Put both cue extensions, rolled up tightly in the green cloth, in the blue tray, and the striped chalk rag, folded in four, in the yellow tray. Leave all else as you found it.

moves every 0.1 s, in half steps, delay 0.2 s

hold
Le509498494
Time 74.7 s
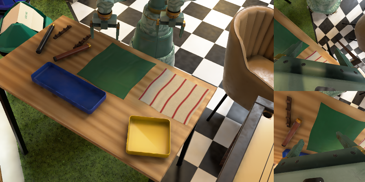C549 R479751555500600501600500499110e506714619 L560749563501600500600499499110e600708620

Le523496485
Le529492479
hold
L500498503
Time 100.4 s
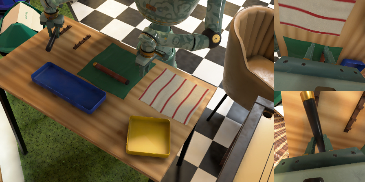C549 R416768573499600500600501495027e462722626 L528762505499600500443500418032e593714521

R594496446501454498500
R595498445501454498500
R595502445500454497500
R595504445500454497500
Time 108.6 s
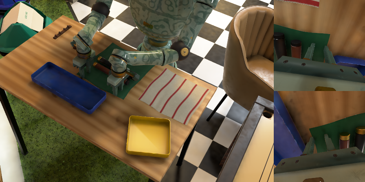C549 R457782520500600500558500582034e467737591 L498781492499600500442500418032e561731517

R497516498501500498496
hold
hold
hold
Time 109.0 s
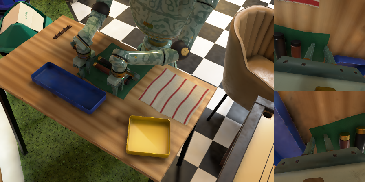C549 R457782520500600500558500582031e467736590 L498781492499600500442500418032e561731517

R501516506500500500492 L502516504501500498490
R506516512500500500490 L506514509501500498490
R506516512501500498492 L506514512501500498492
R505516511501500498490 L505514511501500498490
R503516510501500498494 L503514507501500498494
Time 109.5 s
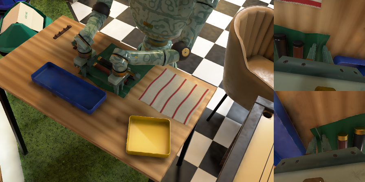C549 R458782521500600500557500582015e468738592 L499781494500600500442500418015e563732517

R501516508501500498494 L503514507501500498494
hold
R496514502 L499512502
R496512502 L498510499
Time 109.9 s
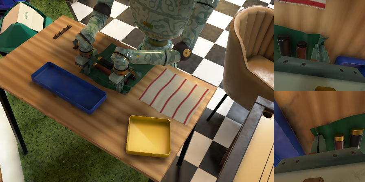C549 R459782523500600500557500582003e468739593 L500781495500600499442499418007e564733517

R496510502 L497508498
R497506500 L497504498
R497504500 L497500498
R496502499
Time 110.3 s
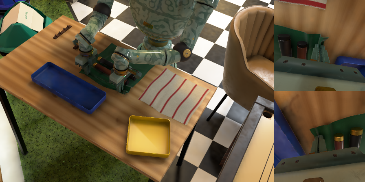C549 R459781523501600500557500582003e469740594 L500781495500600500442500418007e564733517

hold
hold
hold
R500490500 L494490498
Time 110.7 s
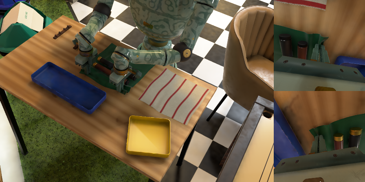C549 R459781523501600500558500582003e469740594 L500780495500600500442500418007e564733517

R505474503499500502500 L493472503
R509462511494500505500 L500460510494500505500
R513460519489500509500 L511458520489500509500
R518464530482500515500 L520462531481500513500
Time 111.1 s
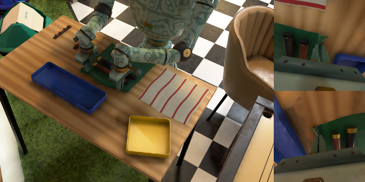C549 R460775524499600498557502582003e471741594 L500775496498600498442498418007e565733516

R524472539476500517500 L526470540476500517500
R528490547475500519500 L528488547475500519500
R531504549476500517500 L529504550476500517500e591540527
R533516547477500515500 L530516548476500517500
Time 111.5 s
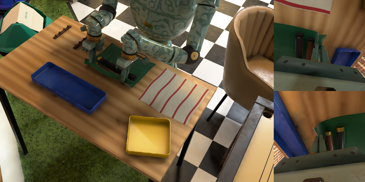C549 R466768532487597481556523580003e476749607 L506767504486597481444477420007e577738517

R531522546477500515500 L530520548477498515500
R530522544481500513500 L528518547481500513500
R527522541483500510500 L526518543485500511500
R522520535488498506500 L520518534490500507500
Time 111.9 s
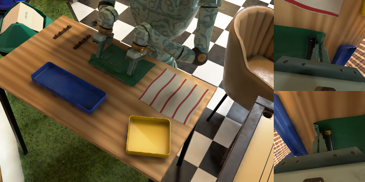C549 R473771542475591466552543574003e472753626 L513770514475590465448457426007e590744524

R516518526492498504500 L516516526492500504500
R508514516 L508512516
R503510507500500500516 L503508507499500502511
R499508502 L497506500500500500500
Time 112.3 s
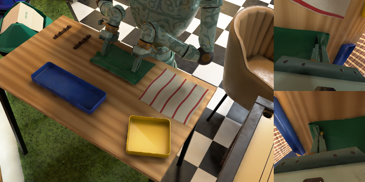C549 R477773548471587459550550571003e469753636 L517773520471587459450450429007e596746528

R497508500500500500500
L496502499
R498506503501500498510 L498504503501500498510
R506510512505500496500 L505508513505500496500
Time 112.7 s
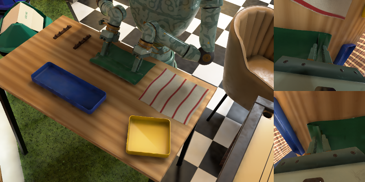C549 R477773548471587459550550571019e469753636 L517773520471587459450450429018e596746528

R512514521509500494500e531510495 L512512521509500494500
R510512517e499500487 L508508516
R503508507502500497500e464488475
Re448480466
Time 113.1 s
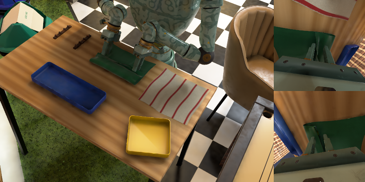C549 R480774552473589463551546573029e469752637 L520774524473589463449454427028e597747530

Re447476460 L496504499
Re448472456
Re453468452
Re457466450
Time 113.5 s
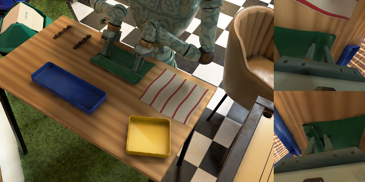C549 R480774552474589463551546573029e452745632 L519774524473589463449454427028e597748530

R497508500e460462445
Re466460441
R497508500504498498504e469458439 L497502500501500498504
R502508511509498494500e484472450 L505504511506500495500
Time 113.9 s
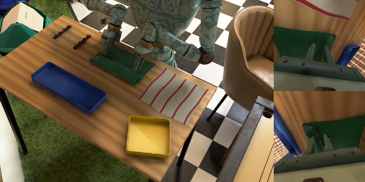C549 R480775552473589462551546572029e439734624 L519774524473589463449454427028e597747530

R514508529516500487500e504494466 L518506527515500489500
R527508546524500483500e515508476 L528506544523500485500
R532508555529500479500 L535504554528498478500
R534506556532500479500 L536500557531498478500e519506518
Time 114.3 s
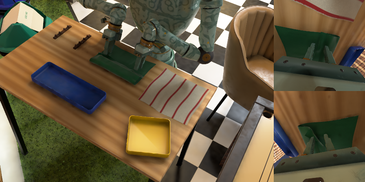C549 R483775557480594472554535577033e435729621 L523775529479594472446465423032e597749533

R536504557533500477500 L534496559531500478500e520484468
R532502552529500479500 L533498550528502478500e524466431
R528502544524500483500 L530498544525500481500e525462430
R518504530518500488500 L520500531518500485500e527474455
